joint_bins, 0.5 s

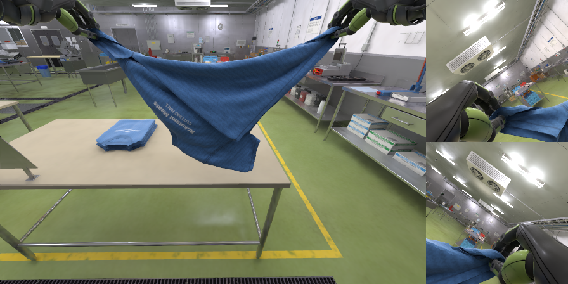R joints 119 51 -76 67 -101 44 -168, 654 -341 1375, 76 13 -64, 63 11 77, 0, tips 17 45 121, 23 59 126, 4 58 124, -13 53 122, -28 56 110. L joints 110 48 -59 68 70 -51 10, 654 337 1374, 76 -13 -64, -63 11 -77, 0, tips 19 -46 121, 23 -62 126, 5 -58 125, -12 -53 121, -27 -55 109. Torso joints 363. Base. Head 0 31. Camera 110 0 1354, 85 0 -52, 0 -100 0

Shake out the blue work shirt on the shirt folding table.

129 129 128 129 128 128 129 0 128 128 128 128 128 128 128 128 128 128 128 128 128 128 128 128 129 128 129 128 127 129 0 128 128 128 128 128 128 128 128 128 128 128 128 128 128 128 128 221 129 128 128 128
